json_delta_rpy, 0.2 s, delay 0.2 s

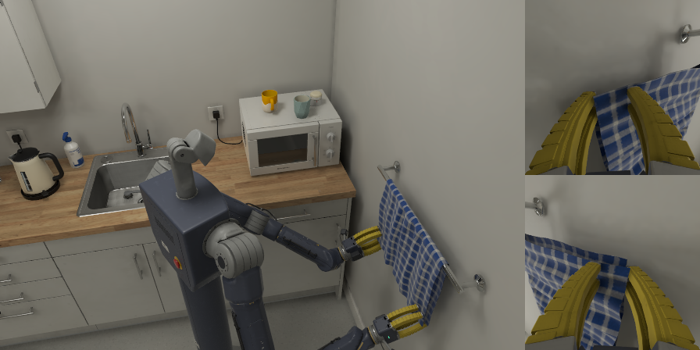R 501 -596 942, 79 -45 42, 37 -20 -91, 40. L 684 -281 953, 79 -45 42, -37 21 91, 48. Camera -364 -940 2176, 46 64 -61, 79 -61 -5

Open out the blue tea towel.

{"right": {"position": {"x": 3.0, "y": -2.5, "z": -6.9}, "grip": 0.06}, "left": {"position": {"x": 3.2, "y": -1.2, "z": -7.9}, "rotation": {"roll": 0.2, "pitch": 0.1, "yaw": 0.0}, "grip": 0.27}}
